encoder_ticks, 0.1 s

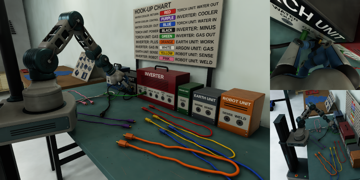R joints -91 56 40 110 22 -4 119, 545 347 61, 64 -1 -76, 0 -100 2, 18, tips 0 -14 156, -14 0 124, 0 23 160, 24 0 96. Torso joints 594. Base. Camera 138 -742 391, 37 88 -28, 92 -39 -2
1014,2690,2499,3299,2300,2007,3401,18,0,-14,156,-14,0,124,0,23,160,24,0,96,594,0,0,2048

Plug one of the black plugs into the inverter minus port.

1019,2691,2496,3301,2286,2000,3390,3,0,-14,157,-15,0,122,0,10,154,23,0,98,594,0,0,2048
